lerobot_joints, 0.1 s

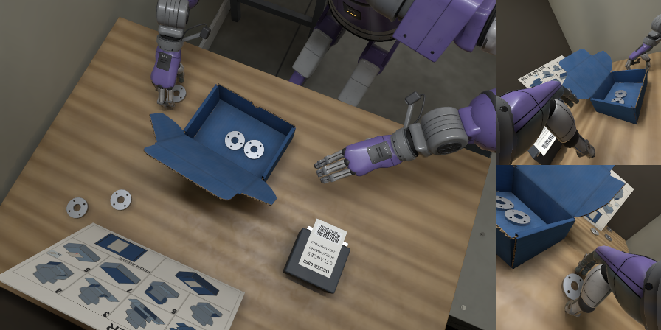R joints 29 59 -5 127 49 -66 18, 448 -272 819, 2 1 -100, 95 30 2, 64, tips 15 7 124, 23 86 126, 6 87 125, -10 40 66. L joints 47 106 -26 142 82 -21 26, 398 201 965, 12 -29 -95, -84 49 -25, 89, tips 15 5 124, 21 -99 125, 4 -99 125, -13 -99 122. Torso joints 368. Base. Camera 724 207 1792, -23 -19 -96, -61 79 -1
{"right_j1.pos": 28.6, "right_j2.pos": 58.7, "right_j3.pos": -5.5, "right_j4.pos": 126.6, "right_j5.pos": 48.6, "right_j6.pos": -65.6, "right_j7.pos": 18.1, "right_grip.pos": 67, "right_thumb_x.pos": 15.0, "right_thumb_y.pos": 7.5, "right_thumb_z.pos": 124.4, "right_index_x.pos": 23.3, "right_index_y.pos": 86.1, "right_index_z.pos": 125.6, "right_middle_x.pos": 6.0, "right_middle_y.pos": 86.9, "right_middle_z.pos": 125.2, "right_ring_x.pos": -10.0, "right_ring_y.pos": 40.1, "right_ring_z.pos": 66.1, "left_j1.pos": 47.4, "left_j2.pos": 105.6, "left_j3.pos": -26.3, "left_j4.pos": 141.8, "left_j5.pos": 82.0, "left_j6.pos": -20.5, "left_j7.pos": 25.6, "left_grip.pos": 93, "left_thumb_x.pos": 14.7, "left_thumb_y.pos": 5.2, "left_thumb_z.pos": 124.1, "left_index_x.pos": 21.0, "left_index_y.pos": -99.0, "left_index_z.pos": 125.4, "left_middle_x.pos": 3.7, "left_middle_y.pos": -99.1, "left_middle_z.pos": 125.3, "left_ring_x.pos": -12.9, "left_ring_y.pos": -99.4, "left_ring_z.pos": 121.6, "t1.pos": 367.6, "forward.pos": 0.0, "left.pos": 0.0, "turn_left.pos": 0.0}

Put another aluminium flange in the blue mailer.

{"right_j1.pos": 28.4, "right_j2.pos": 58.6, "right_j3.pos": -5.6, "right_j4.pos": 126.4, "right_j5.pos": 48.4, "right_j6.pos": -65.4, "right_j7.pos": 18.0, "right_grip.pos": 67, "right_thumb_x.pos": 15.2, "right_thumb_y.pos": 7.6, "right_thumb_z.pos": 124.4, "right_index_x.pos": 23.4, "right_index_y.pos": 85.9, "right_index_z.pos": 125.6, "right_middle_x.pos": 6.0, "right_middle_y.pos": 86.7, "right_middle_z.pos": 125.1, "right_ring_x.pos": -10.0, "right_ring_y.pos": 40.1, "right_ring_z.pos": 65.4, "left_j1.pos": 47.4, "left_j2.pos": 105.6, "left_j3.pos": -26.3, "left_j4.pos": 141.8, "left_j5.pos": 82.0, "left_j6.pos": -20.5, "left_j7.pos": 25.6, "left_grip.pos": 93, "left_thumb_x.pos": 14.7, "left_thumb_y.pos": 5.5, "left_thumb_z.pos": 124.1, "left_index_x.pos": 20.9, "left_index_y.pos": -98.3, "left_index_z.pos": 124.9, "left_middle_x.pos": 3.7, "left_middle_y.pos": -98.7, "left_middle_z.pos": 125.1, "left_ring_x.pos": -12.9, "left_ring_y.pos": -99.6, "left_ring_z.pos": 121.6, "t1.pos": 367.6, "forward.pos": 0.0, "left.pos": 0.0, "turn_left.pos": 0.0}
